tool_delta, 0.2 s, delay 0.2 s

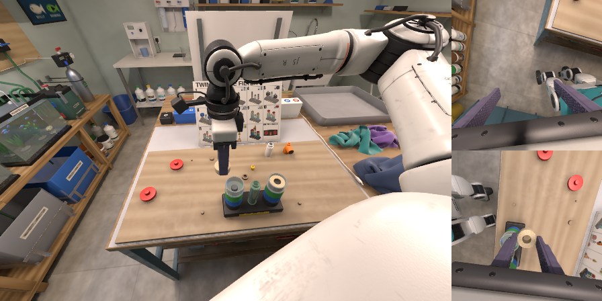R -9 334 291, -1 100 1, -10 -1 100, 45. L -371 246 -102, 0 100 0, 88 0 48, 128. Base. Head -29 44. Camera 1375, 0 70 72, 100 0 0

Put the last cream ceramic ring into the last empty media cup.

R469457505501499500490 L500500500500500500500
